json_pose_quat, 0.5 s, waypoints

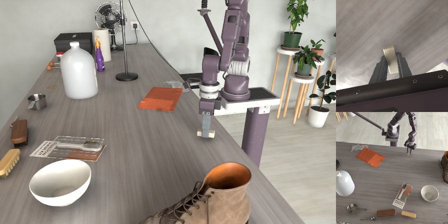R 320 205 31, 0 0 -100, -46 -89 0, 23. Camera 631 966 510, -19 -88 -44, -98 22 0
{"arm": {"position": [0.320, 0.205, 0.031], "rotation": [0.001, 0.971, -0.238, 0.000], "gripper": 0.023}}

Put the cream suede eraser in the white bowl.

{"arm": {"position": [0.411, 0.239, 0.136], "rotation": [-0.011, 0.979, -0.197, 0.045], "gripper": 0.013}}
